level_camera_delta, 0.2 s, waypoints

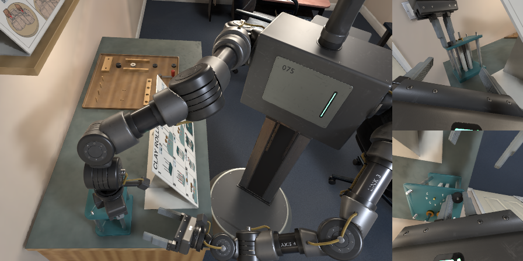R -172 749 313, 0 100 0, 42 0 -91, 24. L -68 799 297, -95 0 30, 26 50 83, 110. Base. Camera 920, 5 77 64, 100 -7 0

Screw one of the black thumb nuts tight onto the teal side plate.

R500500500500555500476 L500500500 B500500500
